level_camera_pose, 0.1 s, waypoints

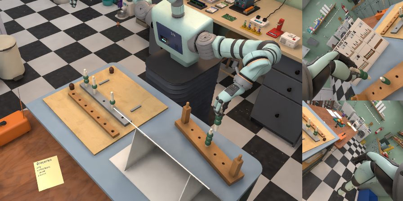R -333 700 1464, 0 100 0, -75 0 -66, 81, tips 13 -10 103, 18 89 104, 3 90 105. L 270 735 734, -3 100 -2, 82 4 57, 10, tips 13 -28 105, 18 -52 106, 3 -50 105. Base. Camera 993, 2 69 73, 100 -4 0
R417675616500600500425500434081t500500500i500500500m500500500 L568684433497600498582504557010t500500500i500500500m500500500 B500500500

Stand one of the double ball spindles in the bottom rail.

L572688430498600498582503557006t501497499i500502499m500500499
